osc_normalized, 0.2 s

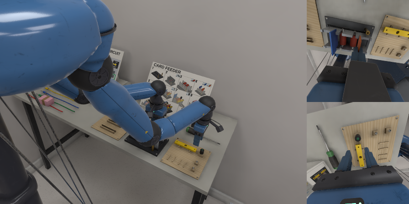R 547 -415 91, 0 0 -100, -100 0 0, 40. L 483 -200 128, 0 0 -100, 0 -100 0, 3. Base. Camera -264 -582 855, 73 39 -57, 50 -86 5

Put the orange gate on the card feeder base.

[0.000, 0.000, 0.000, 0.000, 0.000, 0.000, 0.14, -0.005, 0.002, -0.012, 0.000, 0.000, 0.000, 1.00, 0.000, 0.000, 0.000]
